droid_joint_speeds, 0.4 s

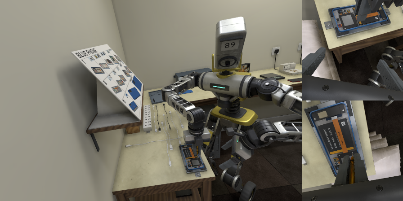R joints 91 -3 -91 69 -89 89 -160, 454 82 59, 1 0 -100, -79 62 0, 9. L joints 50 71 -51 122 94 -61 -23, 406 189 67, 25 -56 -79, -92 -40 0, 107. Torso joints 331. Base. Camera 899 425 612, -51 -75 -41, -77 62 -17

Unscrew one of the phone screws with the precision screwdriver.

[0.00, 0.00, 0.00, 0.00, 0.00, 0.00, -0.07, 1.00, 0.00, 0.00, 0.00, 0.00, 0.00, 0.00, 0.00, 0.02, 0.000, 0.000, 0.000, 0.000]
